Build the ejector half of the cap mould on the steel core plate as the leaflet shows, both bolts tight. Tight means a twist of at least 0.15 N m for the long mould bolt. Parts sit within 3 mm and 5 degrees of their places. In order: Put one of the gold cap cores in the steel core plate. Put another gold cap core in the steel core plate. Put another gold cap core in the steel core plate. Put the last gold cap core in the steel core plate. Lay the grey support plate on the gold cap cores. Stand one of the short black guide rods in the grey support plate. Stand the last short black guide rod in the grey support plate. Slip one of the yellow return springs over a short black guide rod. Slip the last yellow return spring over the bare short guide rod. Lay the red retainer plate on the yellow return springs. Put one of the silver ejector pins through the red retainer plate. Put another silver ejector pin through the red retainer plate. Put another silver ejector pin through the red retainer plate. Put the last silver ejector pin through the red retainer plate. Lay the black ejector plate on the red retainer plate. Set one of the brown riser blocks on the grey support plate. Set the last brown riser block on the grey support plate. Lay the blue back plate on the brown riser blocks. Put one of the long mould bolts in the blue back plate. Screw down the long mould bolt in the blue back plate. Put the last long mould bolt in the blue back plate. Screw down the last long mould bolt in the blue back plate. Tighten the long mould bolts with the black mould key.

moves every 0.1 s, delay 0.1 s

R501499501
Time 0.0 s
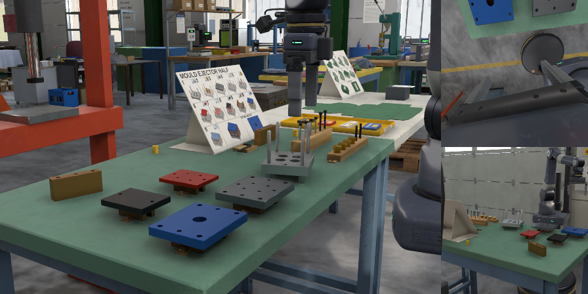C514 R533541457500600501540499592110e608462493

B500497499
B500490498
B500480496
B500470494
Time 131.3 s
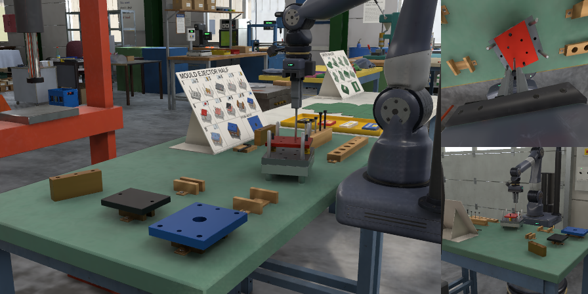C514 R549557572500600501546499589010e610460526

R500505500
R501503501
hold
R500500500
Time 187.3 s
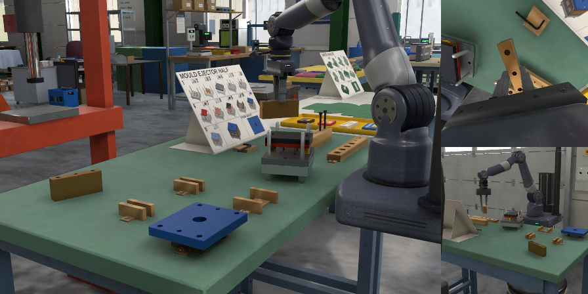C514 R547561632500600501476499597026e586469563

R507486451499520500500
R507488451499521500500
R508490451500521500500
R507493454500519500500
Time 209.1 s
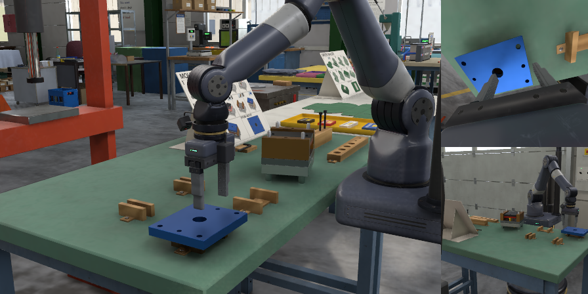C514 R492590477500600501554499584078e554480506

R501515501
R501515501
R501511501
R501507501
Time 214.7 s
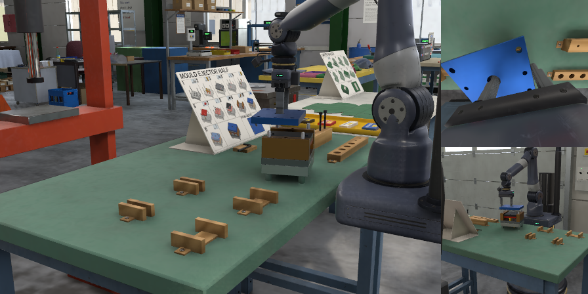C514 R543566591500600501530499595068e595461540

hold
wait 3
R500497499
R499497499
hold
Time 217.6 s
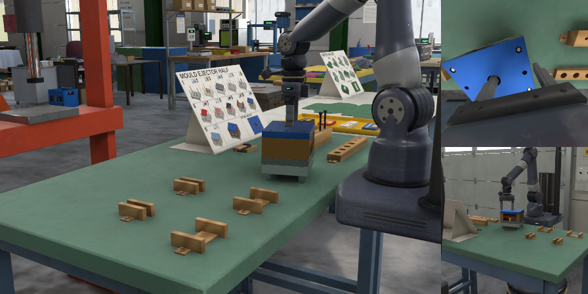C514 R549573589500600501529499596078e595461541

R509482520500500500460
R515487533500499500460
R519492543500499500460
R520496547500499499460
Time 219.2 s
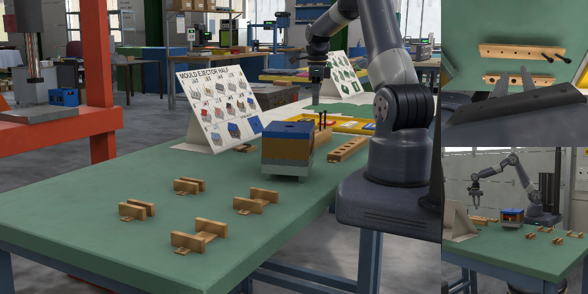C514 R581569657501600499524501597028e596476580

R518511540501499500500
R513512529
R508511517
R502506506
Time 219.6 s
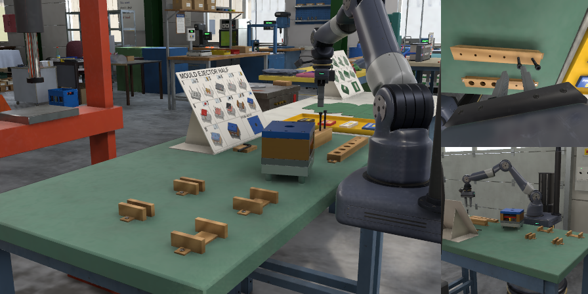C514 R589574674501600499522501598028e598487594

hold
R500499499
hold
hold
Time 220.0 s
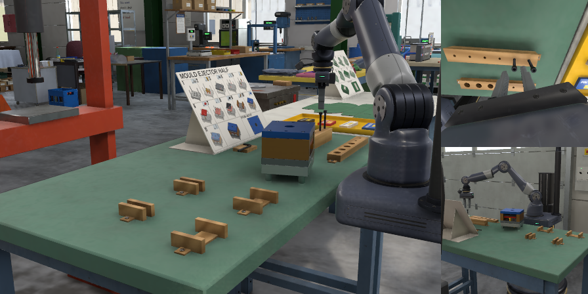C514 R590575676501600500522500598028e599489596

hold
R500504499
R499508499
R499509499
R500507499
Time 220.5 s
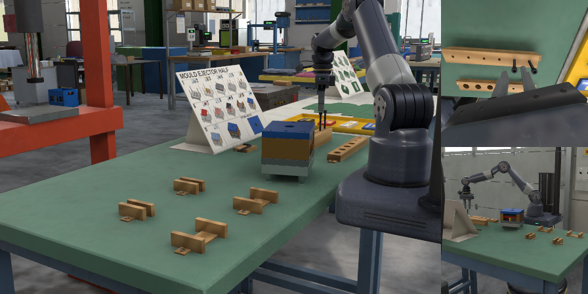C514 R589578676501600500522500598028e598489596

R501505499
R500503499
R500501499
R500500499
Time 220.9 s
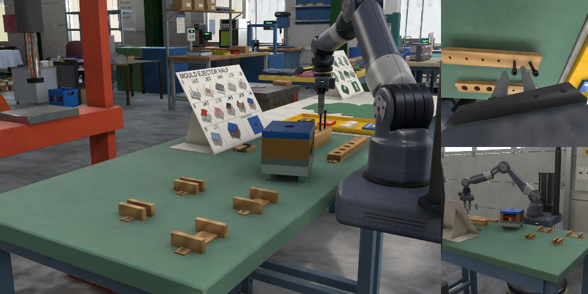C514 R589580676501600500522500598028e598490597

R500500499500500500472
hold
hold
hold
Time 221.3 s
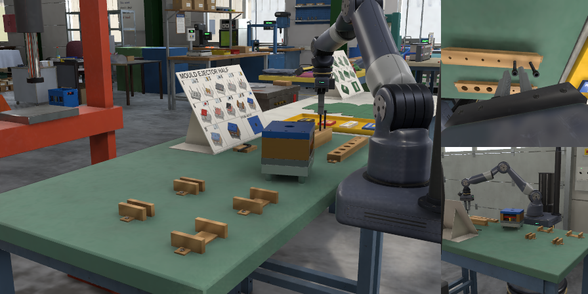C514 R589580676501600500522500598015e598490597

hold
hold
R501498499
R501495499
R500489499
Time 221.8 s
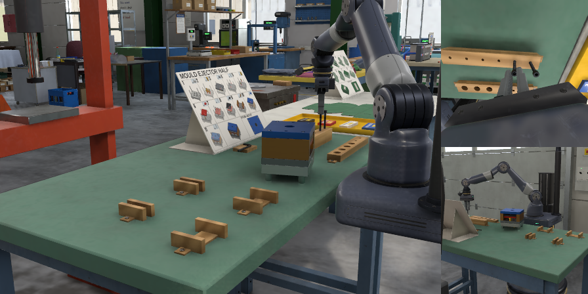C514 R590580676501600500522500598012e598490597

R500480500
R500471499
R500466499
R500467499
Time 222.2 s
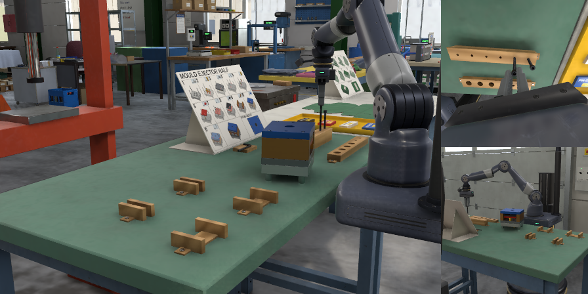C514 R589570676501600500522500598012e599488595

R500473499
R500481499
R500490499
hold
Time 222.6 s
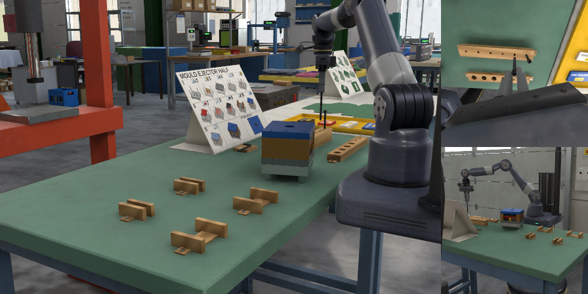C514 R589560676501600500522500598012e599486593

hold
hold
R499492495500496500500
R496484487500491500500
R490479472500483500500
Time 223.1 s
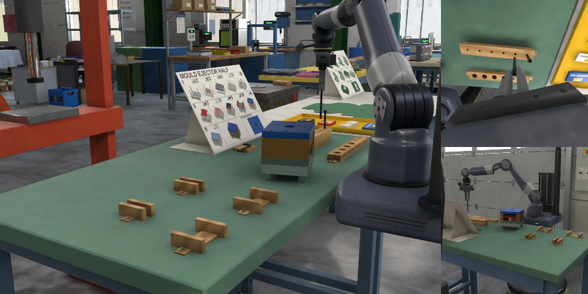C514 R589558675501600500518500598012e599485592

R484479459500474500500
R481480452500469500500
R481483451500468500500
R482486451499468500500
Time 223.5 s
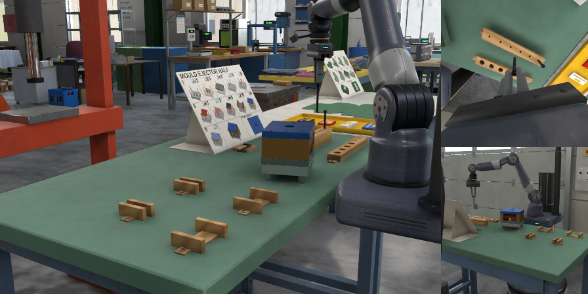C514 R582550658501600500479500598012e597474578

R481487449499467500500
R480488449499467500500
R480488449500467500500
R481490450500467500500
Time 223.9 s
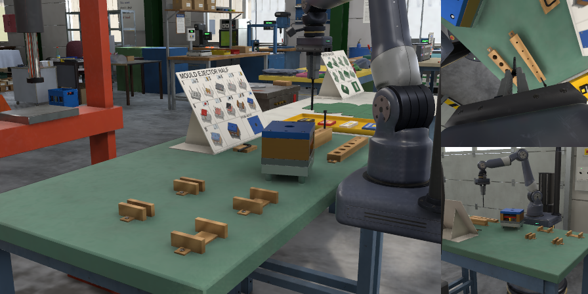C514 R573544636501600500435500576012e597466559

R481490450499467500500
R481490450499467500500
R480491449499466500500
R480492450499467500500
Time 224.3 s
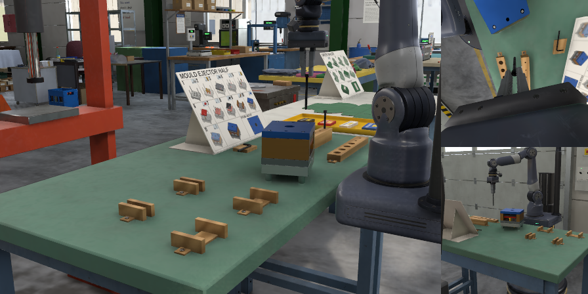C514 R564540615501600501407501535012e600461542

R480491450499467500500
R480491450500466500500
R480492449500466500500
R481494450499467500500
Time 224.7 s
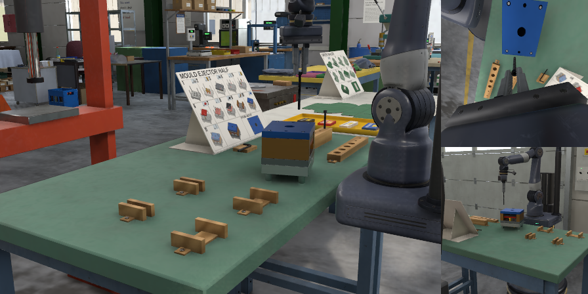C514 R554536593501600502401502485012e606460529

R480495451499467500500
R479497450499466500500
R481499454499469500500
R485503464499476500500
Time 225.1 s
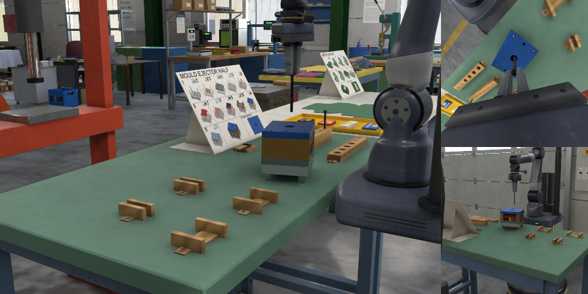C514 R545535571501600502420502439012e614461524

R491507477499485500500
R495506490499493500500
hold
hold
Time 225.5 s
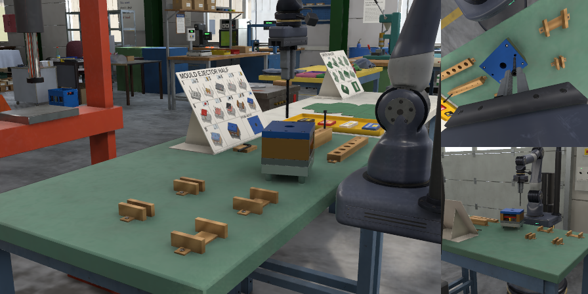C514 R541537563501600502434502425012e616461524

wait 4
R500499501
hold
hold
hold
R500508500
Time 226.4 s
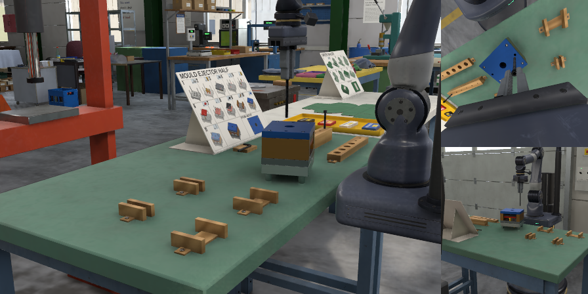C514 R541537563501600502434502425012e615461525

R500516500
R501519500
R500518501
R500513501
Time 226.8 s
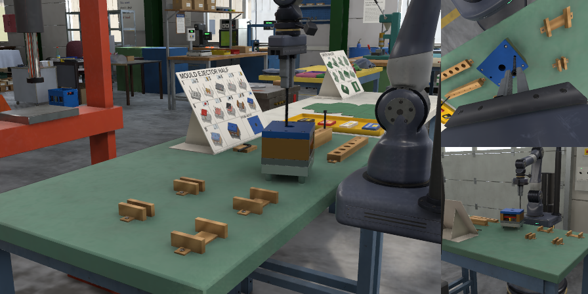C514 R541543563501600502434502425012e614461525

R500508500
R501505500
R501505500
hold
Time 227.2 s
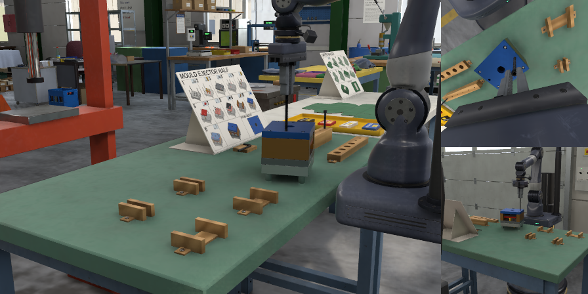C514 R541547563501600502434502425012e613461526

hold
hold
R500507501
R500516501
R500524501
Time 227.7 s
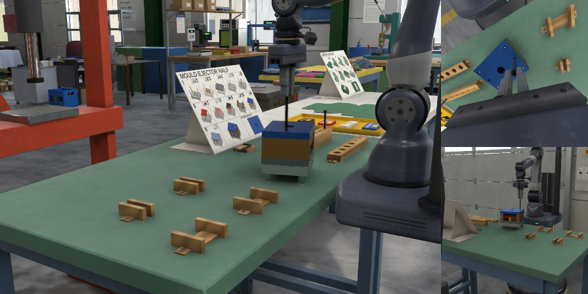C514 R541549563501600502434502425012e612460526

R500527500
R500530500
R500529500
R501523501
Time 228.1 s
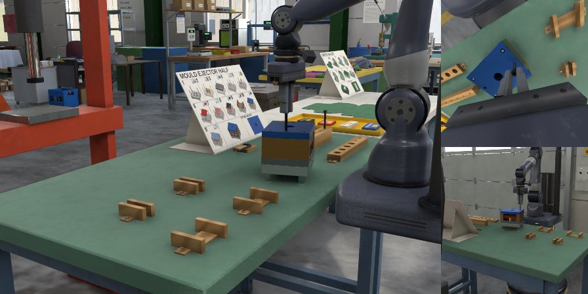C514 R541560563501600502434502425012e607460529

R501517501
R500511500
R500507500
R501503500
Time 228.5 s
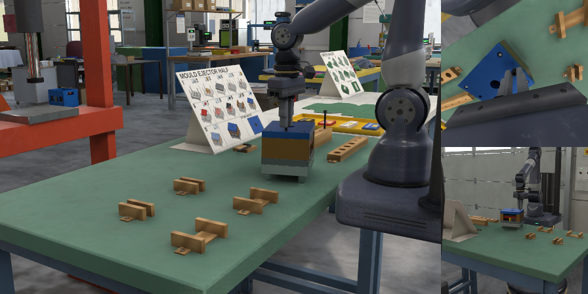C514 R541569563501600502434502425012e602460531

hold
hold
R500501501500522501500
R500501501500546501500
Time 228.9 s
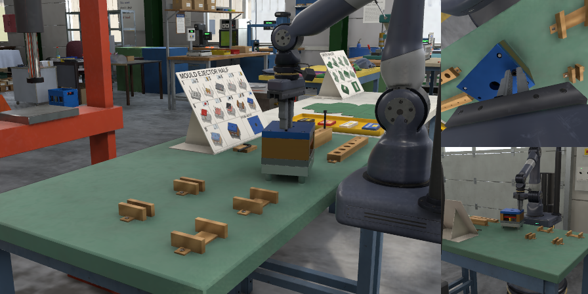C514 R541569563501600502431502427012e602460531

R500501501500556501500
R500501500500555501500
R500501500500555501500
R500500500500557501500
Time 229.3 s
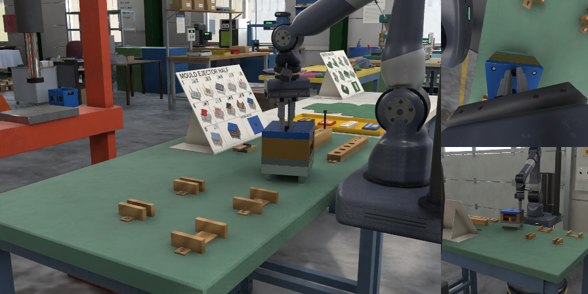C514 R541569563500600502400500499012e602460531

R500500500500557501500
R500500501500555501500
R500500501500555501500
R500500501500556501500
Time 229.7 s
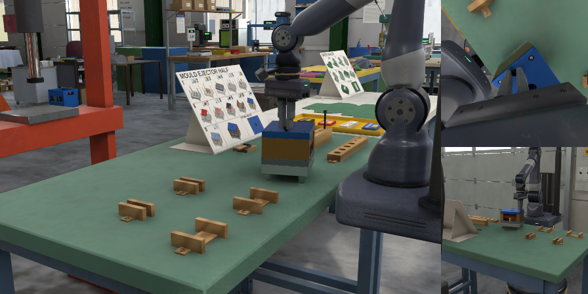C514 R541570563501600501432499574012e602460531

R500500501500556501500
R500500501500556501500
R500500501501555501500
R500500501501555501500
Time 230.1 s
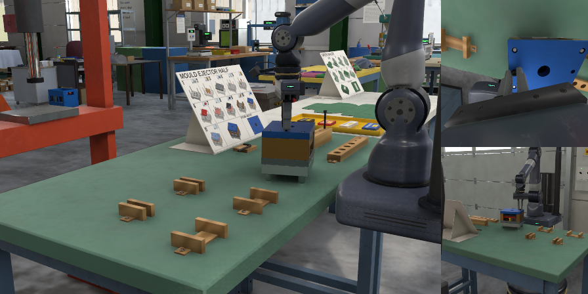C514 R541570563501600501508499600012e602460531

R500500501500556501500
R500500501500555501500
R500500501500556501500
R500500501500555501500
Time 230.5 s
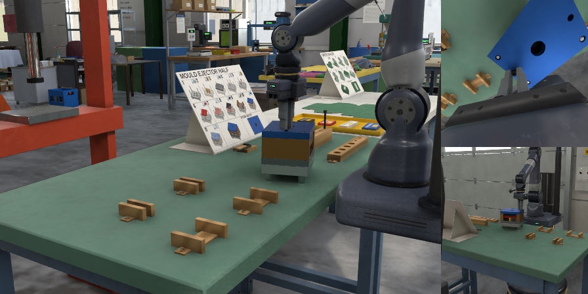C514 R541570563501600501579499561012e602460531

R500500501500556501500
R500500501501555501500
R500500501501555501500
R500500501500556501500
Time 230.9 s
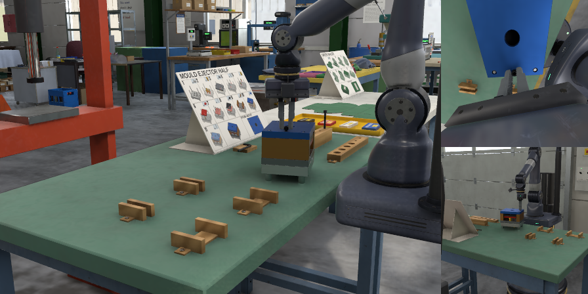C514 R541570563501600502599500483012e602460531

R500500501500556501500
R500500501500556501500
R500501501501556501500
R500501501501556501500
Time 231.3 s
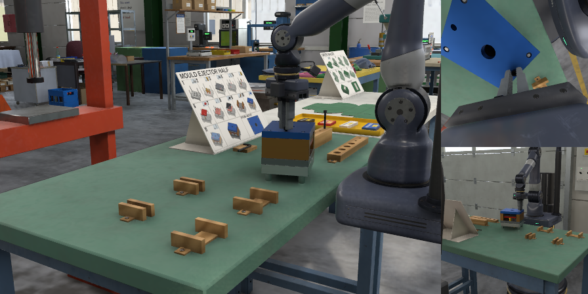C514 R541570563501600501554500416012e602460532

R500501501501556501500
R500501501500552501515
R500501501500533501507
hold
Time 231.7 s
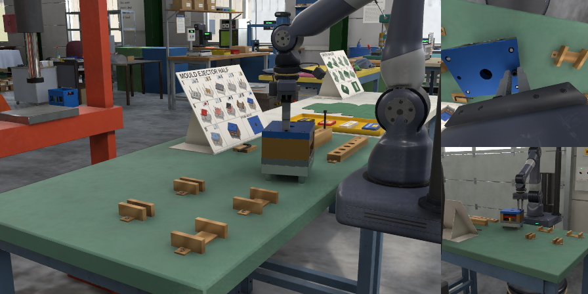C514 R541570563501600501479501402020e602460532

hold
R501499500500496500500
R501499500500478500500
R501500500500459499500
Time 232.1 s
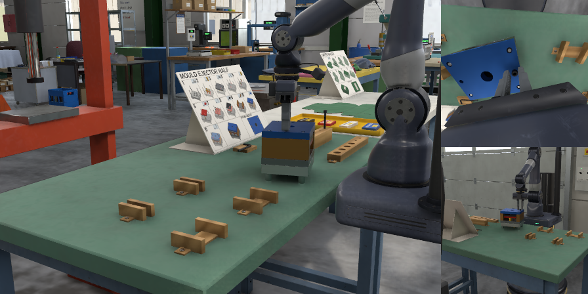C514 R541570563500600501481501402019e602460532

R500500500500449499500
R500500500500448500500
R500500500500448500500
R501500501500447499500
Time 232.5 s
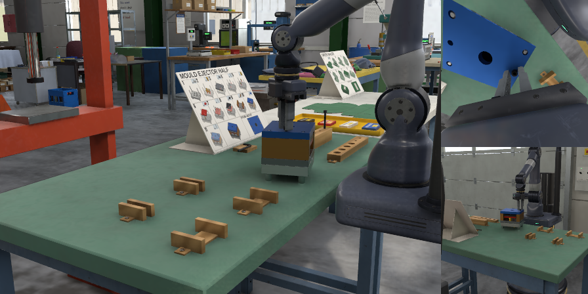C514 R541570563500600502553501415019e602460532

R501500501500448499500
R500499500500449499500
R500499500500448499500
R500500501500448500500
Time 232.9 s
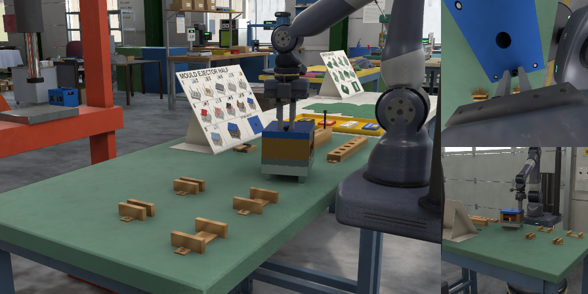C514 R541570563501600502597500477019e602460532

R501500501499448500500
R501500500499448499500
R500500500500448499500
R500500500500447499500
